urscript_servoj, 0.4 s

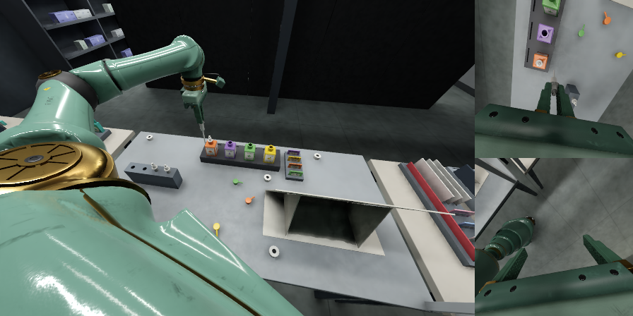R joints 109 13 67 106 23 131 8, 200 -583 439, 0 0 -100, 0 -100 0, 110. L joints 76 79 -67 99 128 -119 1, 408 477 283, -1 0 -100, -85 -52 1, 12. Torso joints 400. Base. Head 39 49. Camera 106 50 635, 51 42 -75, 63 -77 0
servoj([1.9064, 0.2272, 1.1730, 1.8442, 0.3963, 2.2811, 0.1478]) # right
rq_move(0) # right
servoj([1.3316, 1.3859, -1.1729, 1.7347, 2.2305, -2.0711, 0.0179]) # left
rq_move(228) # left
set_torso([0.400])
set_base([0.000, 0.000, 0.0000])
set_head([0.6862, 0.8506])

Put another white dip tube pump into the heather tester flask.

servoj([1.9109, 0.2274, 1.1713, 1.8430, 0.3928, 2.2815, 0.1472]) # right
servoj([1.4569, 1.1232, -1.2433, 1.5282, 2.2162, -2.1425, 0.0872]) # left
rq_move(255) # left
set_torso([0.399])
set_base([0.000, 0.000, 0.0001])
set_head([0.6845, 0.8498])
